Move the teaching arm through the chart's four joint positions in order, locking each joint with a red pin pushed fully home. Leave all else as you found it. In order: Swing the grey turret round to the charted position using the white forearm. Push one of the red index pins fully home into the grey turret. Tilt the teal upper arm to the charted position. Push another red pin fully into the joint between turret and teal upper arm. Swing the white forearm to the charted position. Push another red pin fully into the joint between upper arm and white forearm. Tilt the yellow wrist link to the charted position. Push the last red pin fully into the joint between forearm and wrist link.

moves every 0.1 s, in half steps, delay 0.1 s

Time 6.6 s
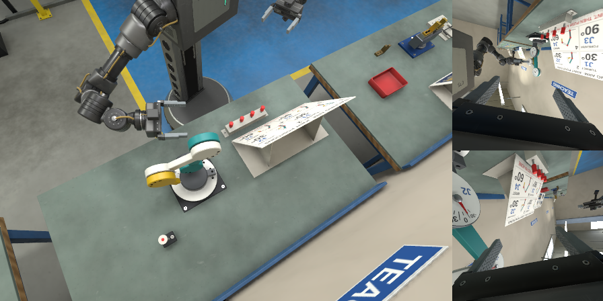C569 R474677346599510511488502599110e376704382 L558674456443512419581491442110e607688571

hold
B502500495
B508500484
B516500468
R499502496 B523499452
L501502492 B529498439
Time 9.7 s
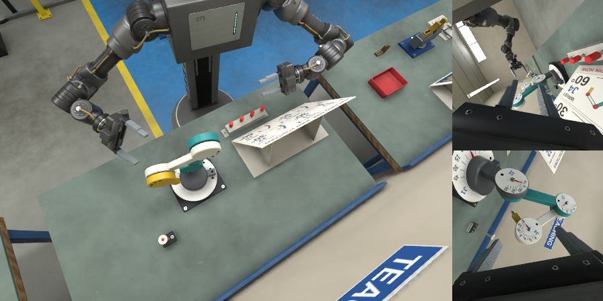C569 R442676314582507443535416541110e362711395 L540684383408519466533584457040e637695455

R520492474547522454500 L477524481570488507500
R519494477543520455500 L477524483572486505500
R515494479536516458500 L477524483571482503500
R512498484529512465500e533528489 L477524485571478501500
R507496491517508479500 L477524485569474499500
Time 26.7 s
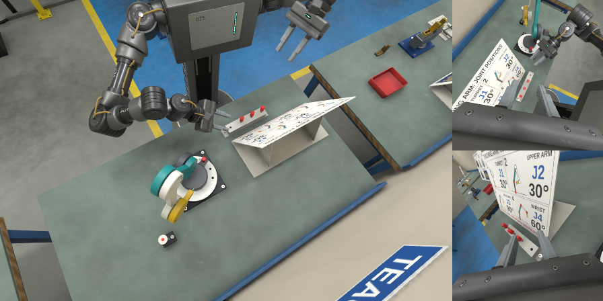C569 R515702359577563508491524403040e412682342 L549635380458581459429499570040e623604445

R544548570468478542500e640382462
R529534552469482531500e619396481
R513518530479488518500e574436494
Re528472500
hold
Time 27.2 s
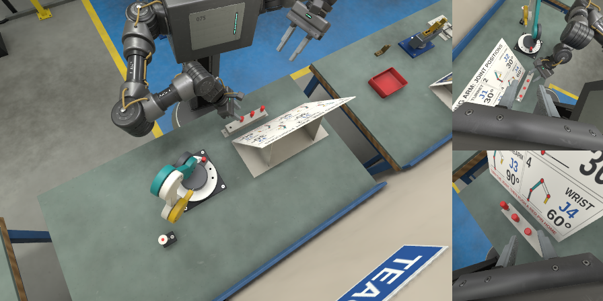C569 R524711372556583501502500400040e436661337 L550635381458581459429499570040e623604445

hold
hold
R509516503e502500500
R516530501e508506501
R518538499e512518502
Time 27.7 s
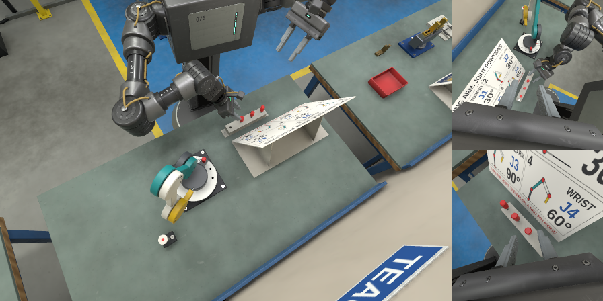C569 R525713373556583501502500400040e437661337 L549635381458581459429499570040e623604446

R518538499e510528500
R518538499
R518536499500500500460
R510524500
hold
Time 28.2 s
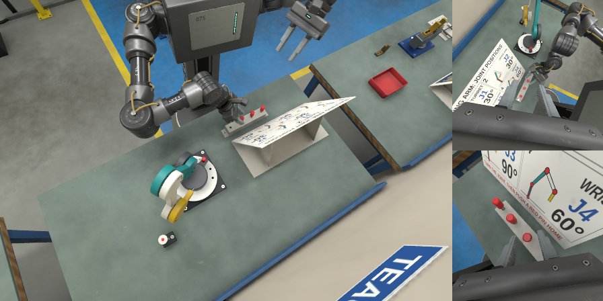C569 R529723372556583501502500400039e440668338 L549635381458581459429499570040e623604445

R500500500
hold
hold
R500494500
R500472500
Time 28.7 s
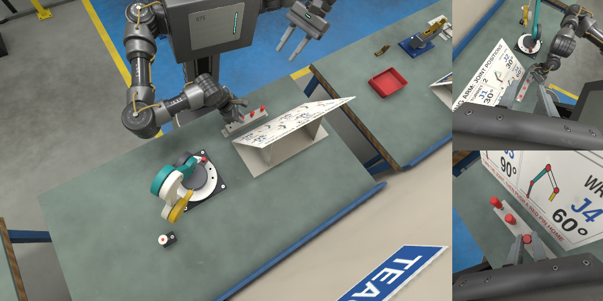C569 R529723372556583501502500400017e440668338 L549635381458581459429499570040e623604445

R500448500
R498436500504502497500
R495442497509504494500
R486460488524512484500
R474480480540520473500
